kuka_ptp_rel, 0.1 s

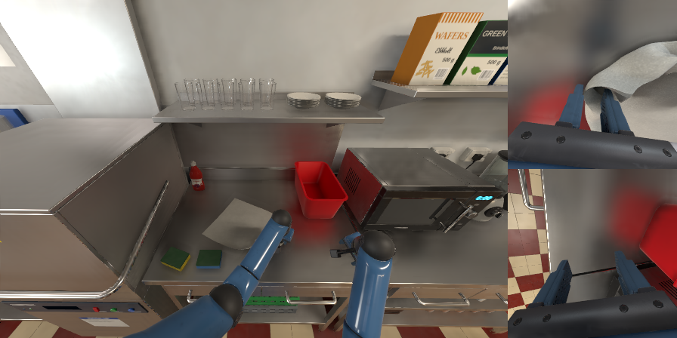R joints 20 6 132 0 -112 52, 465 -358 147, 41 -15 -90, 88 34 34, 66. L joints -35 35 67 -2 -86 7, 590 -129 29, 24 -13 -96, 47 88 0, 28. Torso joints 730. Camera 119 1 773, 82 1 -58, 1 -100 0

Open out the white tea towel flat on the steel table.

R: PTP_REL {A1 0.06, A2 0.00, A3 -0.02, A4 0.05, A5 0.01, A6 -0.03}
L: PTP_REL {A1 -1.01, A2 0.23, A3 -0.47, A4 -0.29, A5 0.19, A6 1.00}
